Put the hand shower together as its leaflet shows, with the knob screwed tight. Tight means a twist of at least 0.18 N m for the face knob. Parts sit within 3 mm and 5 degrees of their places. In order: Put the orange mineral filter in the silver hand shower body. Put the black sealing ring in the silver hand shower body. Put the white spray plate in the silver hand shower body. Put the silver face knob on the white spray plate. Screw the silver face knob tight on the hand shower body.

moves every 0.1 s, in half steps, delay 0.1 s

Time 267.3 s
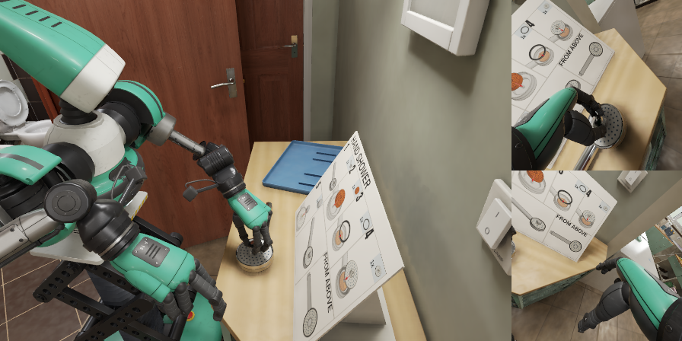C532 R463606327500600500596500474096t515489623i524603625m506605625r490540569l478540561e367581294 L486641389500600500426500567019t515471625i524439625m506435625r490457556l478458551e455630481

Rt500511501i500487500m500488500 Lt500501500i500499500m500499500
Rt500513500i500489500m500488500 Lt500501500i500498500m500498500
Rt500512500i500488500m500488500 Lt500502500i500497500m500498500
Rt500512500i500487500m500488500 Lt500502500i500497500m500497500
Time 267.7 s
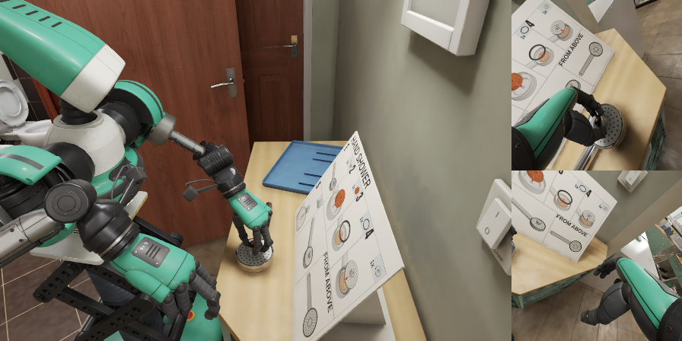C532 R463606327500600500596500474067t515505624i524585625m506589625r490540566l479540559e367581294 L486641389500600501426500567024t515474625i524437625m506432625r490457556l478458551e455630481

Rt500513500i500488500m501488500 Lt500507500i500490500m500492500r500501502l500501501
Rt500511500i500495500m501489500 Lt500512499i500485500m500487500r500501504l501502505
Rt500504500i500497500m500495500 Lm500491500l500501504
Rt500502500m500496500 Lt500506500m500496500r500501506l501502504
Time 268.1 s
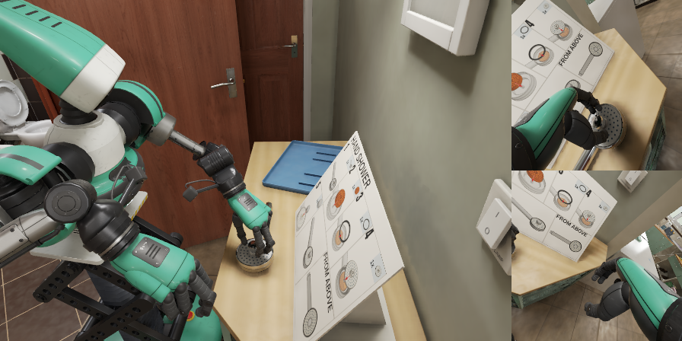C532 R463606327500600500596500474042t515518624i524575625m507575625r490540566l479540559e367581294 L486641389500600501426500567047t515484624i524423625m507421625r490458560l478460555e455630481

Rm500499500 Ll501502503
Rt501512498i499493499m500493498r500500498l500500499 Lr500501504l501501503
Rt500501500i500499500m500499500r500500499l500499500 Lr500500502
Rt500499500i500501500r500500501 Lr500500502l500500501
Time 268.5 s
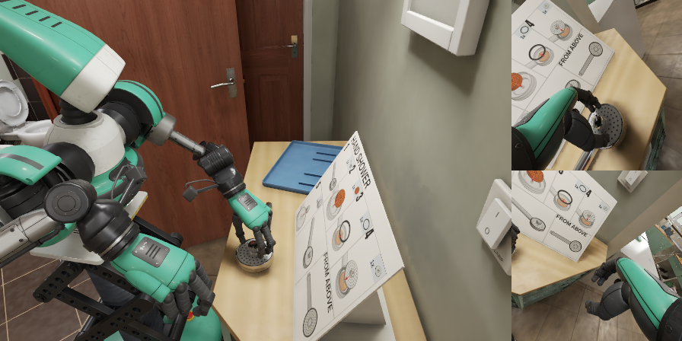C532 R463606327500600500596500474031t516524624i523570625m506571624r490540565l479539559e367581294 L486641389500600501426500567050t515486625i524421625m507420625r490459565l479461558e455630481

R501502506500498500500t499496501m500503501r500500501l500500501 L500490502l500500501
R505506517500490500500 L500474502
R512510533500482500500 L502462513498496502500
R521512551500476500500 L507462538493488505500
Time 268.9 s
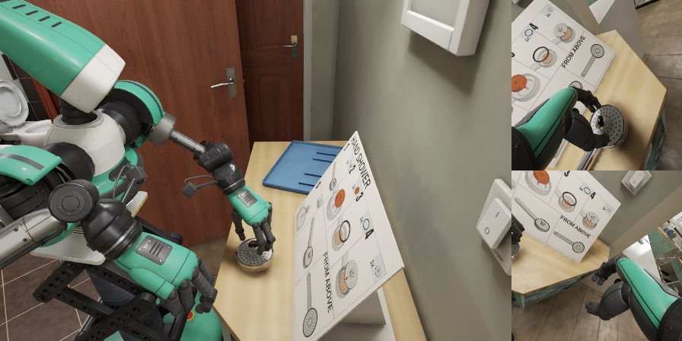C532 R465607330500600500598500480038t515520625i524573625m506573625r490540566l479539560e369581293 L486636390500600500425500566050t515486625i524421625m507420625r490459566l479461559e456629480

R525516564500472500500 L514470564487480506500
R525518574500468500500 L519482581484474507500
R526518578500466500500 L520490589484472509500
R526518576500464500500 L517496591484470509500
